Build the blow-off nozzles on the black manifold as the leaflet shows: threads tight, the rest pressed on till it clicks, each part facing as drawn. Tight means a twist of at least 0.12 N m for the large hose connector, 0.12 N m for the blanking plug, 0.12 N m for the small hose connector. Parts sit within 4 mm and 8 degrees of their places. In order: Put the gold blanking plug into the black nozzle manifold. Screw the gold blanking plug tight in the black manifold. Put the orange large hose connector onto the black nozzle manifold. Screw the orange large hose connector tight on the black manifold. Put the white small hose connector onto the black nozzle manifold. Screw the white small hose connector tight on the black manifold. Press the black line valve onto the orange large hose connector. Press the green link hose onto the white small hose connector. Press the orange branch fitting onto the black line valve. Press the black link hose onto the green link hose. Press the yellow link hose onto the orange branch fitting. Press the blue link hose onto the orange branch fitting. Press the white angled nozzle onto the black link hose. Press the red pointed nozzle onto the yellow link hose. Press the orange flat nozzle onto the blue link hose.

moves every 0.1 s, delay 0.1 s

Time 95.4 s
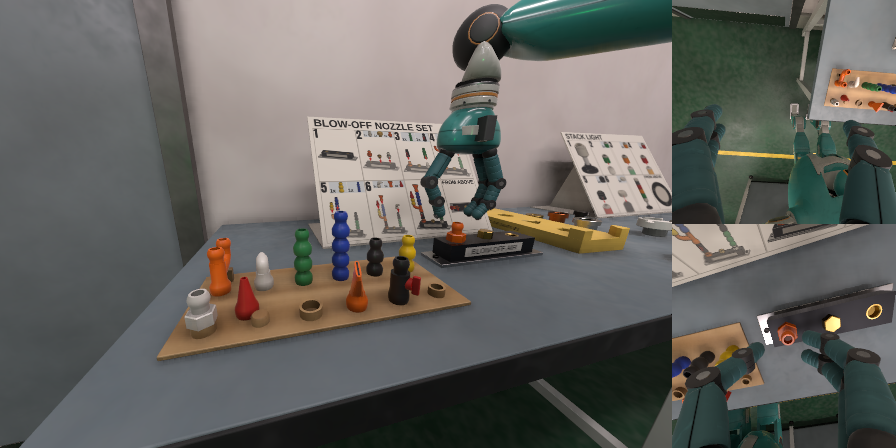C515 R550515340500600500599500510040t500470646i512528647m488527647e612461298 L417456297500600500596500528126t500575645i512426647m488426647e384426236 E484515

R461486478500469500500
R456494476500467500500e476501518
R455497475500466500500
R455499474500466500500
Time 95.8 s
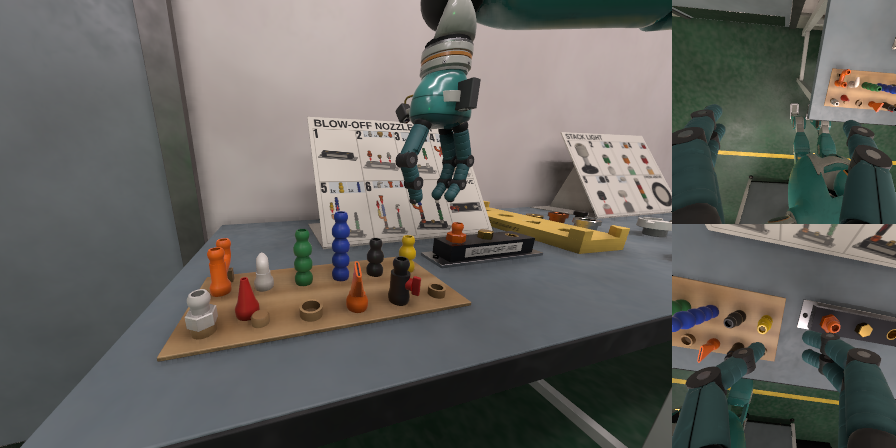C515 R533509330500600500585500553040t500470646i512528647m488528647e604461304 L417456297500600500596500528126t500575645i512426647m488426647e384426236 E484515

R455500474499466500500
R455499474499466500500
R455498474500466500500
R455499475500466501500
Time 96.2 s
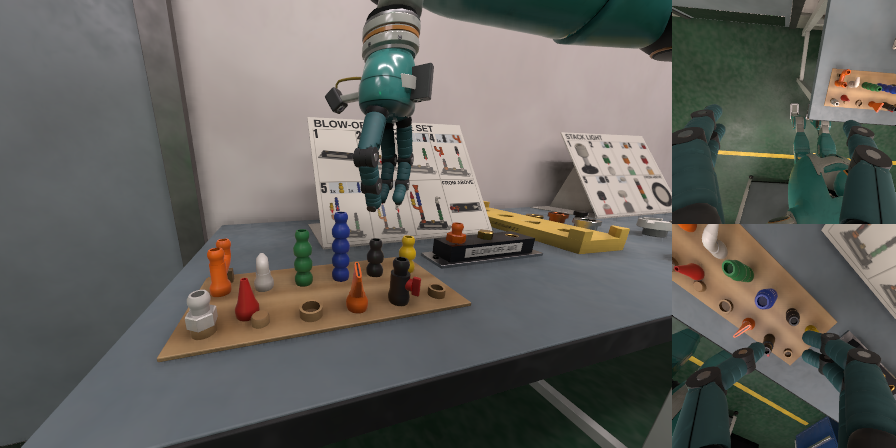C515 R513509318501600500546500589040t500470646i512528647m488528647e588463313 L417456297500600500596500528126t500575645i512426647m488426647e384426236 E484515

R455499476500466501500
R455499477500466500500e454500509
R455498477500466500500e451497505
R455497475499466500500
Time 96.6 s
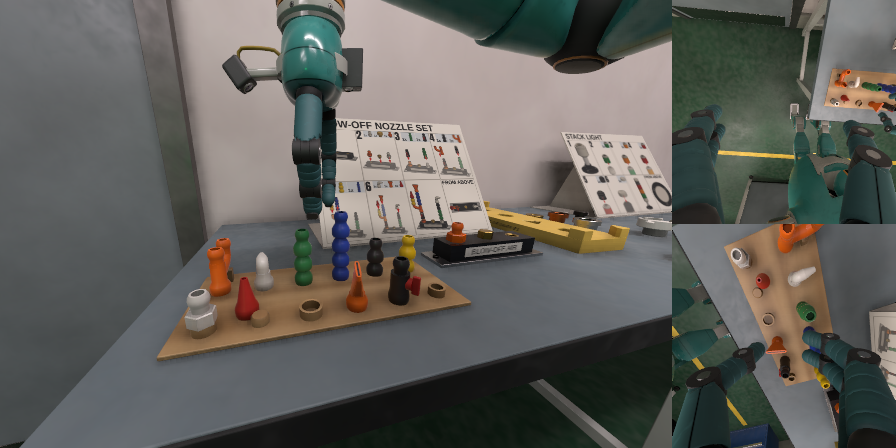C515 R493508308501600500495500600040t500470646i512528647m488528647e568464318 L417456297500600500596500528126t500575645i512426647m488426647e384426236 E484515

R456499475500466501500e453493498
R459510477500467501500e458492496
R465518481500469500500
R476527488500476500500
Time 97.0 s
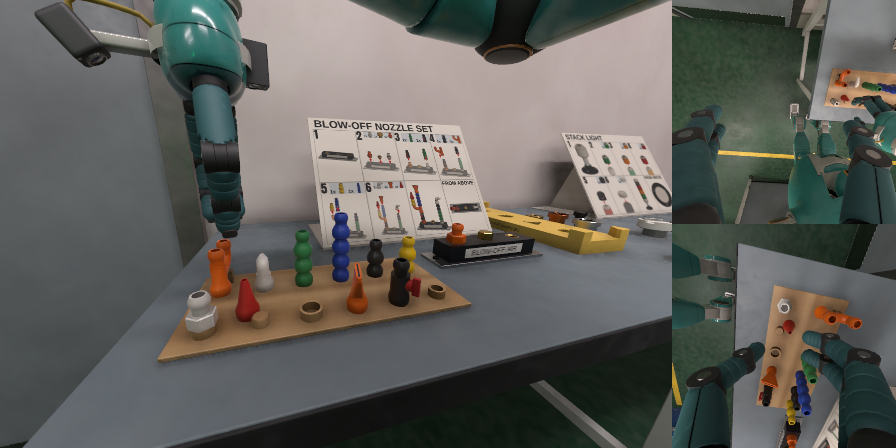C515 R474511297501600500447500585040t500470646i512528647m488528647e547462318 L417456297500600500596500528126t500575645i512426647m488426647e384426236 E484515

R487530493500484501500
R495525497500492501500
R500518499
R501509500
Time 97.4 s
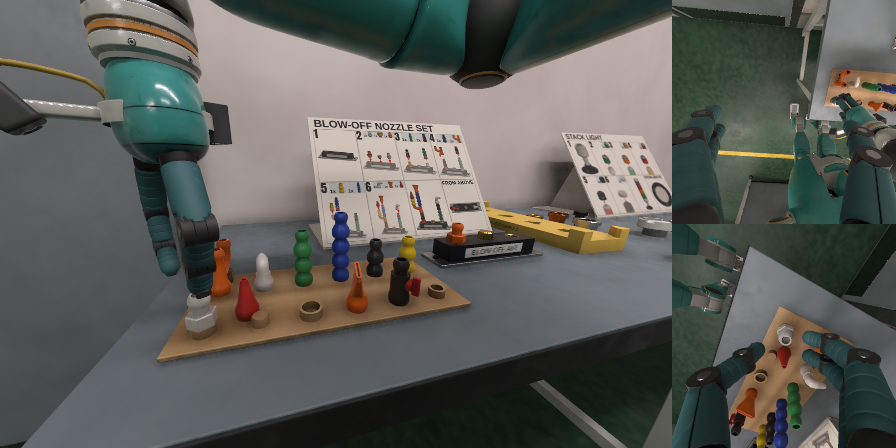C515 R469522294501600500430500572040t500470646i512528647m488528647e540468316 L417456297500600500596500528126t500575645i512426647m488426647e384426236 E484515

hold
hold
R500507501t500503500i500497500m500497500
R499514501500499500500t500505499i500497499m500497499
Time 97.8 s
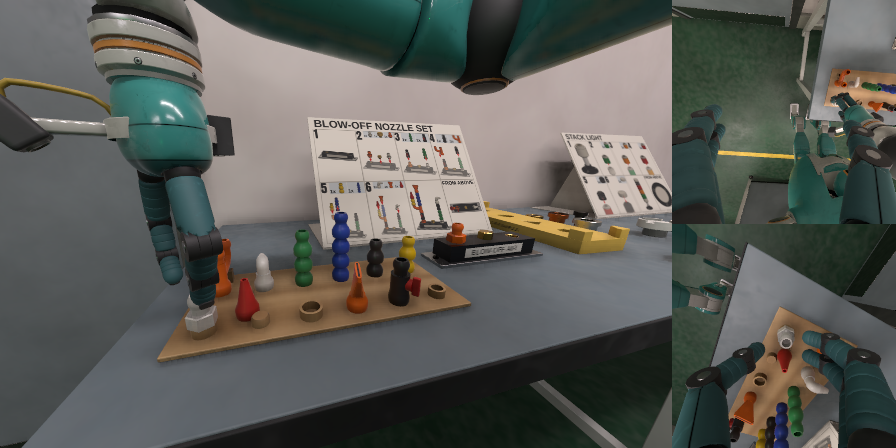C515 R469524294500600500430500572040t500470646i512528647m488528647e540470316 L417456297500600500596500528126t500575645i512426647m488426647e384426236 E484515

R499516501t500503500i500497500m500498500
R500515501t500505498i500496499m500496499
R500512500t500500501i500501500m500501500
R500508500t500499500i500500501m500500501
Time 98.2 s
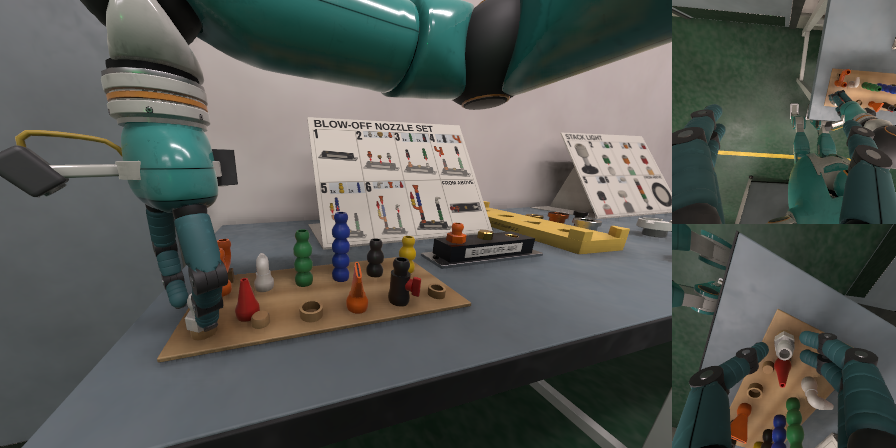C515 R469531295500600500430500571032t500475645i512524646m488524646e540474316 L417456297500600500596500528126t500575645i512426647m488426647e384426236 E484515

R500504500t500498501i500501501m500501501
hold
hold
Rt500505500i500494500m500494500
hold
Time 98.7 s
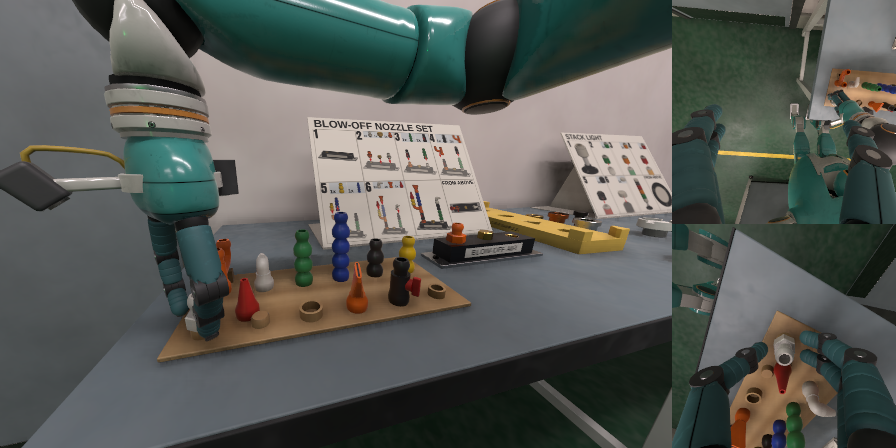C515 R469532295500600500430500571034t500474646i512525647m488525647e540475316 L417456297500600500596500528126t500575645i512426647m488426647e384426236 E484515

R500501501t500505500i500494500m500494500
Rt500505500i500494500m500494500
Rt500505500i500494500m500494500
Rt500505500i500494500m500494500
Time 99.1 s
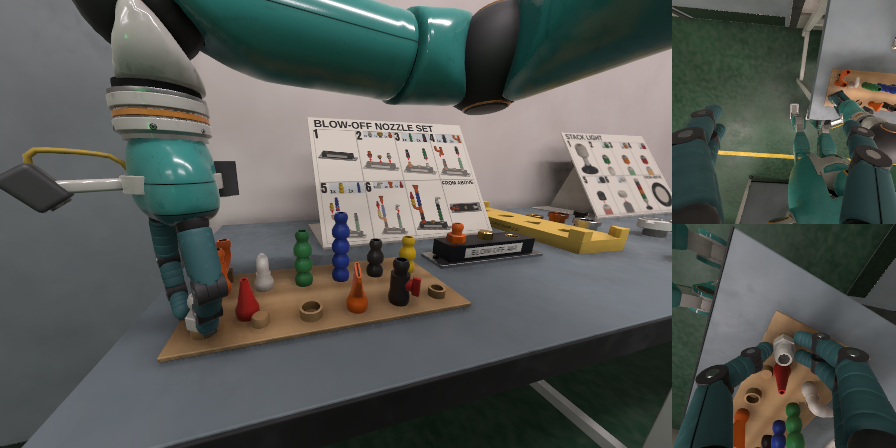C515 R469533295500600500430500571021t500480646i512518647m488518647e540475316 L417456297500600500596500528126t500575645i512426647m488426647e384426236 E484515

Rt500501500i500497500m500497500
Rt500510496i500492497m500493497
Rt500519491i500486493m500486493
Rt500526487i500480491m500480491
hold
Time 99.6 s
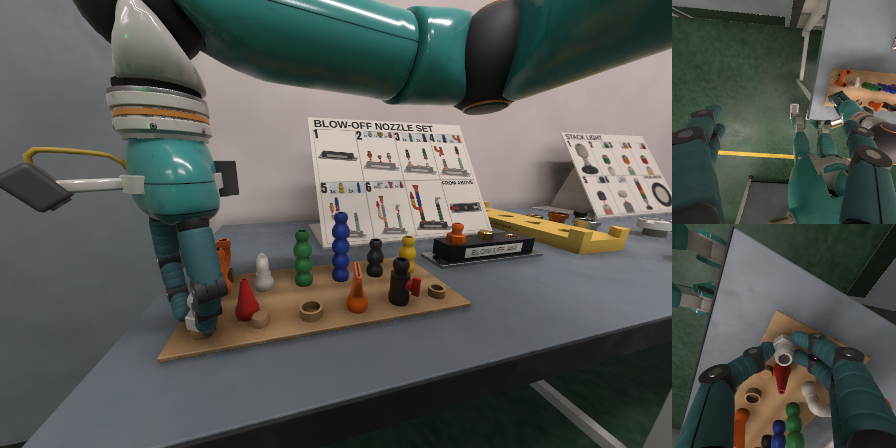C515 R469533295500600500430500571016t500482645i512515647m488515647e540475316 L417456297500600500596500528126t500575645i512426647m488426647e384426236 E484515

hold
R500493499
R500481499
R500469500
